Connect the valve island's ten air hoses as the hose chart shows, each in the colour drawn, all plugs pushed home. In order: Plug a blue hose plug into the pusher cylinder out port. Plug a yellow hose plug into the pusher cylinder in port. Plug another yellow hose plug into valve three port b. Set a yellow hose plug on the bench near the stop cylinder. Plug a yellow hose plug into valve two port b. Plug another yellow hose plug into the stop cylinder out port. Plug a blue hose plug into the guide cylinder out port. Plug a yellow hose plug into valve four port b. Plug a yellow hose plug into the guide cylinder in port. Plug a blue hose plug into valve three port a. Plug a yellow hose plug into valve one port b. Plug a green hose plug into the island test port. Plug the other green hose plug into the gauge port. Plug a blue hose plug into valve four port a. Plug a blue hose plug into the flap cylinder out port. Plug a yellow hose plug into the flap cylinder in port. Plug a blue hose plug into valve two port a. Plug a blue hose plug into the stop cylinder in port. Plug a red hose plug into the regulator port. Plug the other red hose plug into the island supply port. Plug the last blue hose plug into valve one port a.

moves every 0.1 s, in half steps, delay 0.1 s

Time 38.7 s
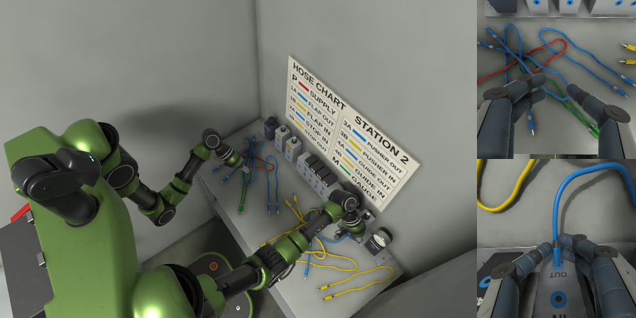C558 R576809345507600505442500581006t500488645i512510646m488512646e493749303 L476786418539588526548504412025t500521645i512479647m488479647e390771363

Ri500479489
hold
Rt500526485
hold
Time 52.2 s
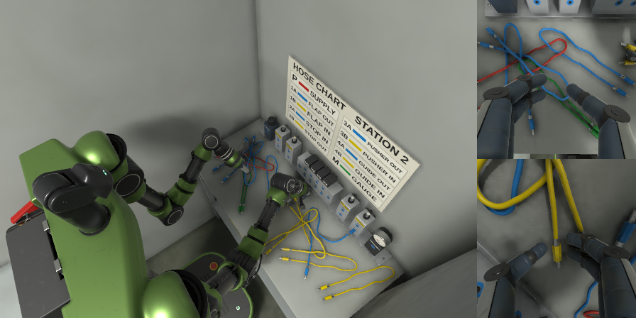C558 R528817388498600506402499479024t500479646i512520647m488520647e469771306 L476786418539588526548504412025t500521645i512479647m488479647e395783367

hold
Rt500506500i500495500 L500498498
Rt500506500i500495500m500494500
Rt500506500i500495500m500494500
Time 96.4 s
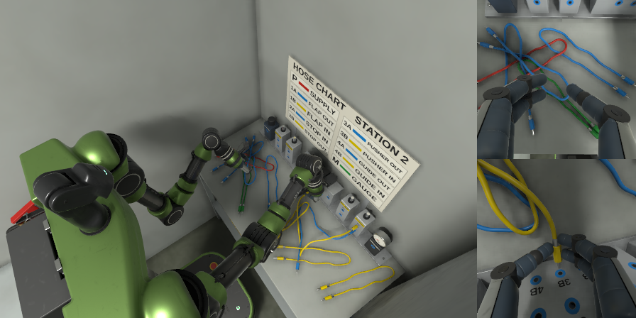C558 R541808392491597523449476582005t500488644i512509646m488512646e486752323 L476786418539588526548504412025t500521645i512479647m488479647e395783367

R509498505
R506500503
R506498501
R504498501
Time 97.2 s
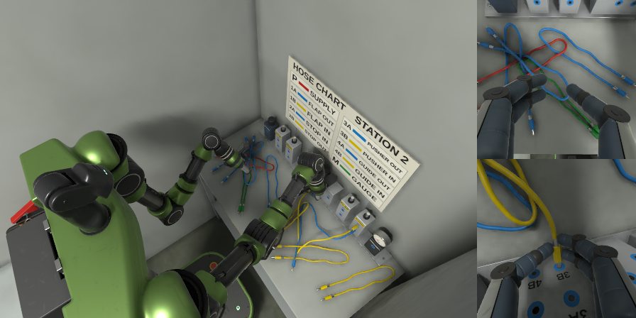C558 R543808394492597524450476583005t500488644i512509646m488512646e488749325 L476786418539588526548504412025t500521645i512479647m488479647e395783367

R508498503
R509498505
R509498505
R509498505
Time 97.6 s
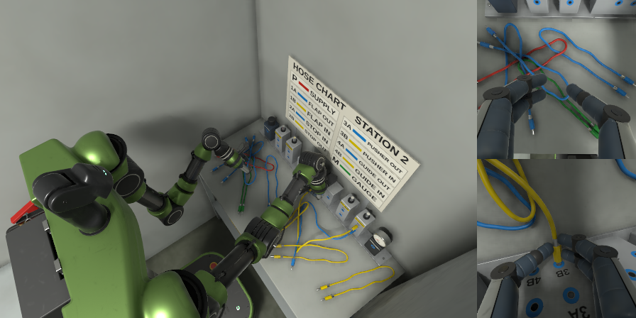C558 R544808395492597523450476583005t500488644i512509646m488512646e489747326 L476786418539588526548504412025t500521645i512479647m488479647e395783367

R507498505
R509498505
R509498505
R511496505
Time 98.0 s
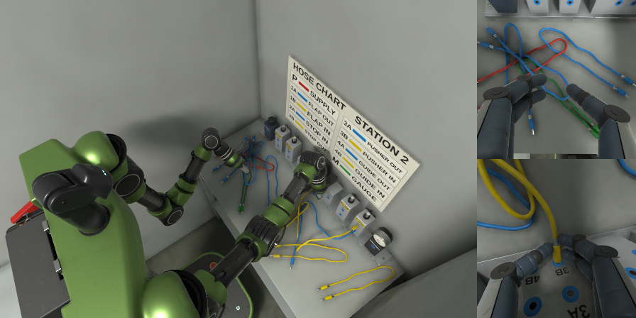C558 R545808395492597523450476583005t500488644i512509646m488512646e490746327 L476786418539588526548504412025t500521645i512479647m488479647e395783367

hold
R511496505
hold
hold
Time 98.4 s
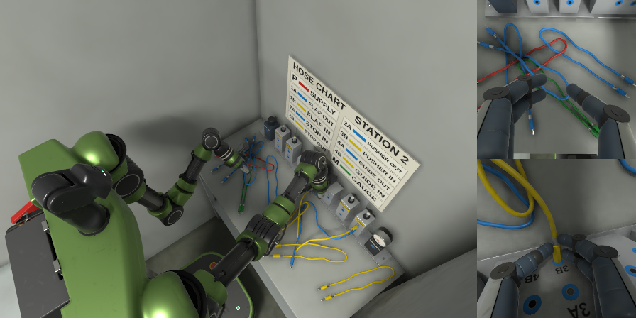C558 R546808395492597523450476583005t500488644i512509646m488512646e491745327 L476786418539588526548504412025t500521645i512479647m488479647e395783368

hold
hold
R500498500
R498498498
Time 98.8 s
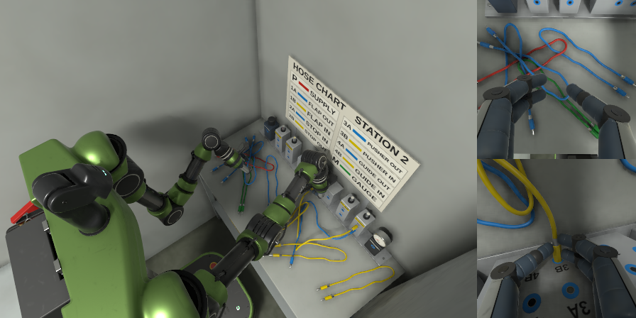C558 R546808396492597523450476583005t500488644i512509646m488512646e491745328 L476786418539588526548504412025t500521645i512479647m488479647e395783368

R496498497
hold
R496498497
hold
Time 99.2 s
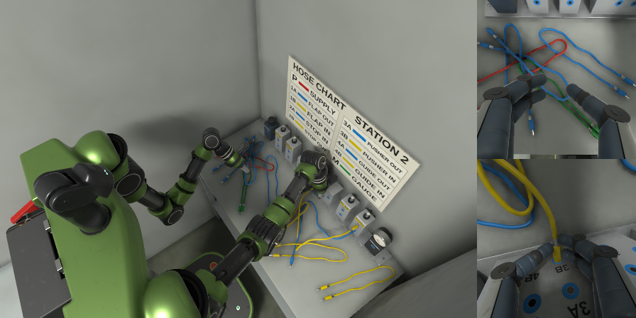C558 R546808396492597524450476583005t500488644i512509646m488512646e490746327 L476786418539588526548504412025t500521645i512479647m488479647e395783367

hold
Ri500483492
Rt500515493i500489495m500488495
R498498498t500503499i500499499m500497499
Rt500495501i500506500m500504500
Rt500494501i500507500m500505500
Rt500494501i500508500m500505500
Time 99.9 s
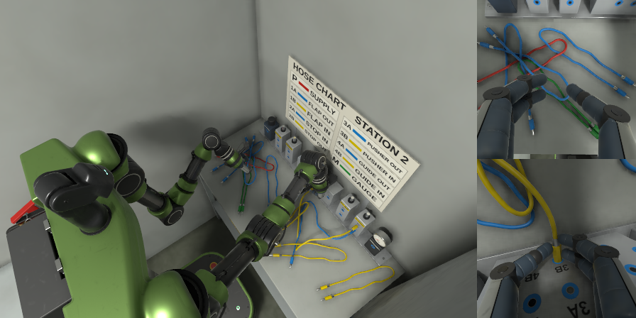C558 R546808396492597524450476583009t500486645i512511646m488513646e490746327 L476786418539588526548504412025t500521645i512479647m488479647e395783367

Ri500504501m500503501
Rt500499500
Rm500499500
Rt500501500i500499500m500499500
hold
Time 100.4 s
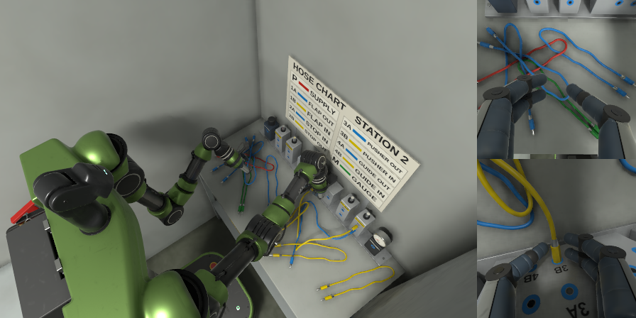C558 R546808396492597524450476583019t500481645i512517647m488517647e490746327 L476786418539588526548504412025t500521645i512479647m488479647e394783367

hold
R499480492502500498500
R498460484503500494500
R498434464503496490500
R497418442502492486500
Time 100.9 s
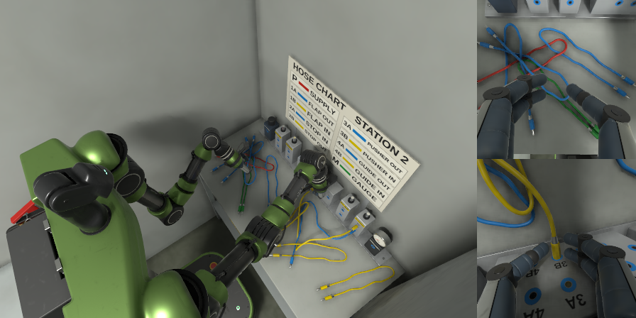C558 R546805395494597524450476583018t500482645i512517647m488517647e489748326 L476786418539588526548504412025t500521645i512479647m488479647e395783367

R500412421503488477500
R507416408502486469500 L499498494
R513416408502486466500 L500500480498500502500i500501500m500501500
R520414415504488465500 L497500460497498504500
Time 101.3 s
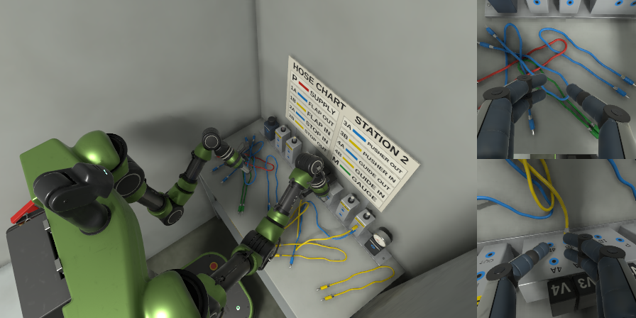C558 R546791383505596526442481579018t500482645i512517647m488517647e483760316 L476786418539588526548504412025t500521645i512479647m488479647e394783367

R525412422504490467500 L497502430495498507500t500497499i500503499m500503499
R529412428506492469500 L498506407493498509500t500501500i500500501m500500501
R530410430506494471500 L499512393491498511500t500500501i500500501m500500501
R532408432507494473500 L500516391491496511500t500501500i500499500m500499500
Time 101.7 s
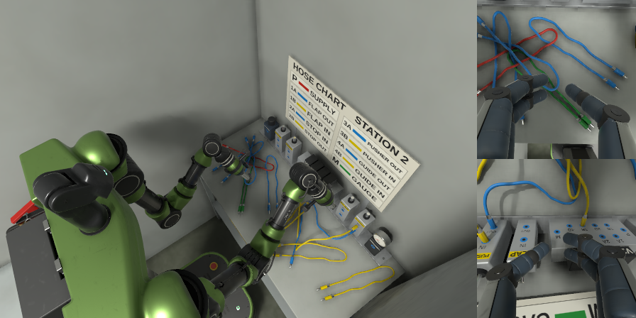C558 R551775369523593530434492574018t500482645i512517647m488517647e479767308 L476787407536590523549504413022t500520645i512481646m488481646e392783364

R532406434505496473500 L500518389489496511500t500499500i500501499m500501499
R532406435505496473500t500499500i500501500m500501500 L502518391490498513500t500499500
R531404438505498473500 L507520392490498513500
R531402438505498473500 L511524394488498514500
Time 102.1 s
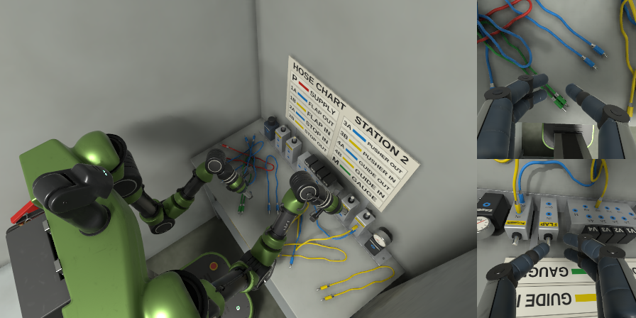C558 R557758357537586535431501572018t500482645i512517647m488517647e481768304 L476790387528594519550503414022t500521645i512481646m488481646e387784359

R529398440507498475500 L513530394488500514500
R529398440507498475500t500499500m500501500 L517530395488500516500
R529398442507498477500 L524532398488500516500
R529400444505500477500t500499500i500501500m500501500 L528532400488500516500
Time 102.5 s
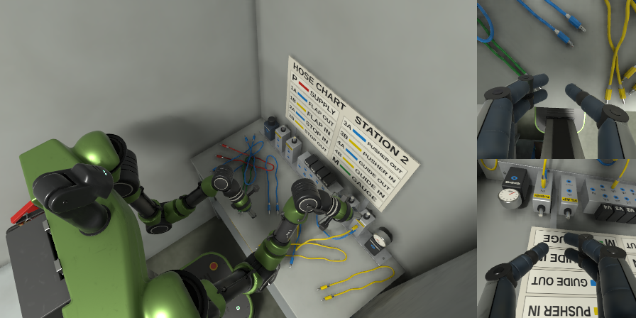C558 R563740346550578538430509571020t500481645i512518647m488518647e485767302 L478795368518597513551502414022t500520645i512481646m488481646e386784359

R528400446505500477500 L532538401486500518500
R526400448507500479500t500499500i500502500m500501500 L534540405486500518500
R526396450507500479500 L532540417488500516500
R528398452508502481500t500499500m500501500 L528536432489500511500
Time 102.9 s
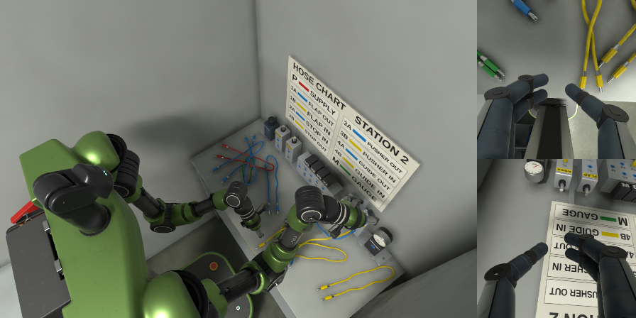C558 R568721336560569541432516571022t500480645i512519647m488519647e492763302 L483802350507600506551501414022t500520645i512481646m488481646e392783359

R525408459508502483500 L522528451493500509500
R518420468506500487500 L516520466495500505500
R511438476505500489500 L508508481496500502500
R506454483
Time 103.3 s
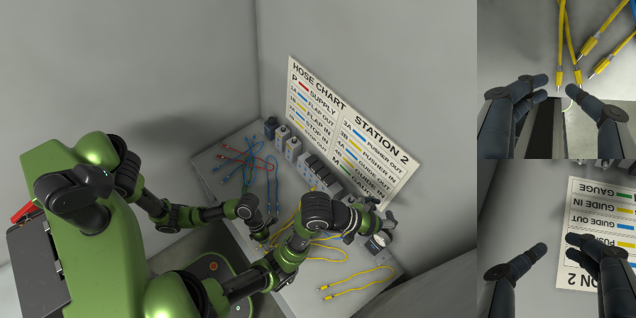C558 R574704329567560544434520573023t500479645i512520647m488520647e502756302 L488808340500600501551501414022t500520645i512481646m488481646e398783358

R501474490 L498500498
R497488494502500498500
R498496498
hold
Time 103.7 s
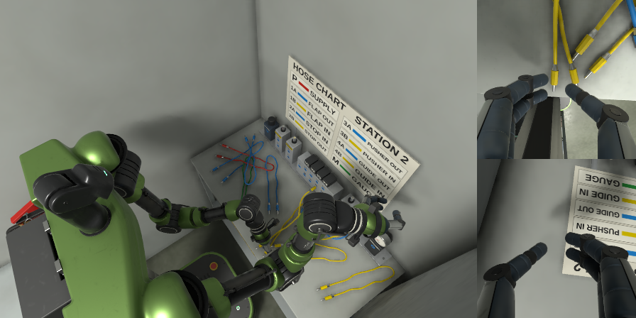C558 R575698326568558545435521573024t500479645i512520647m488520647e505753302 L488808339500600500551500414022t500520645i512481646m488481646e398783358

hold
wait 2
R494500501
R494500503
hold
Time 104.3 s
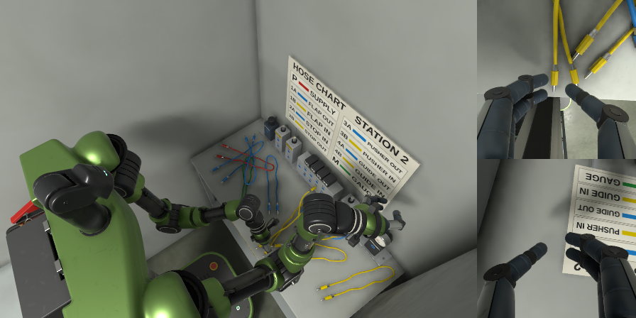C558 R575699327569557545435521573024t500479645i512520647m488520647e505753302 L488809339500600500551500414022t500520645i512481646m488481646e398783358

hold
hold
L498504500
L498512502500498500500
L499522504
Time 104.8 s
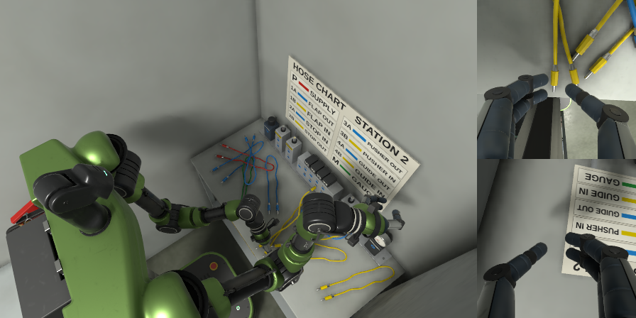C558 R575699327568557545435521573024t500479645i512520647m488520647e505753302 L488809339500600500551500414022t500520645i512481646m488481646e398783358

L499530504500496500500
L497532504
L496528502
L496520502
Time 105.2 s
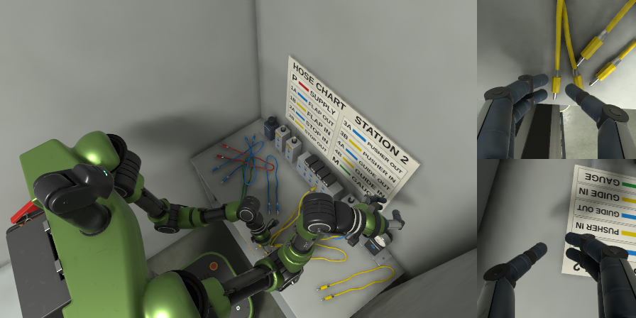C558 R575699327568557545435521573024t500479645i512520647m488520647e505753302 L488814340499600500553500415022t500520645i512481646m488481646e397783358

L498514500
hold
hold
hold
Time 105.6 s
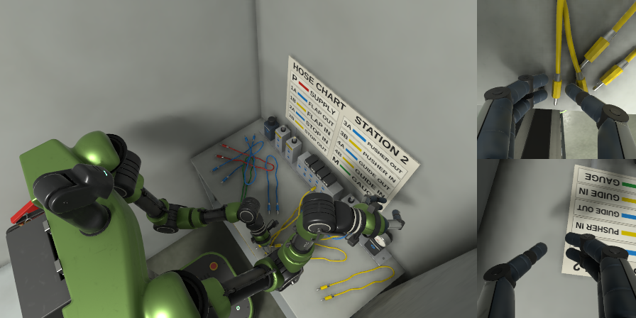C558 R575699327569557545435521573024t500479645i512520647m488520647e505753302 L488817340500600500553500415022t500520645i512481646m488481646e396783358

L498500500t500496500i500503500m500503500
Lt500495500i500504500m500504500
Lt500495500
Lt500495500i500504500m500504500
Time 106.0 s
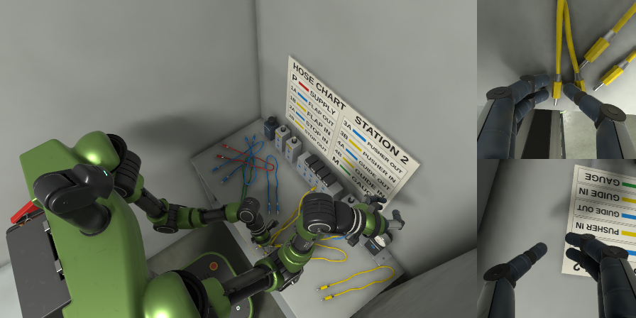C558 R575699327568557545435521573024t500479645i512520647m488520647e505753302 L488817340500600500553500415016t500517645i512484646m488484646e395783358

Lt500495500i500504500m500504500
Lt500495500i500504500m500504500
Lt500499500i500504500m500504500
Lt500497498i500501499m500501499
